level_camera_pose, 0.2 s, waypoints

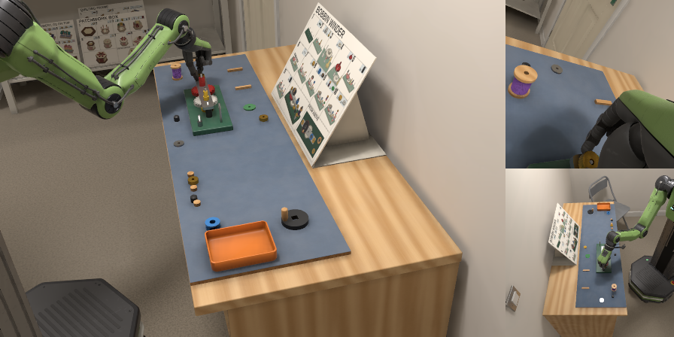R -210 704 1588, 2 100 -1, 45 0 90, 6, tips 11 33 124, 19 62 125, 6 44 70, -10 41 62. Base. Camera 780, -4 55 83, 100 6 0
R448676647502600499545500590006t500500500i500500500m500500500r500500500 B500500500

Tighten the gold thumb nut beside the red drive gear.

R449676647502600499545500589013t505495500i496507500m500500499
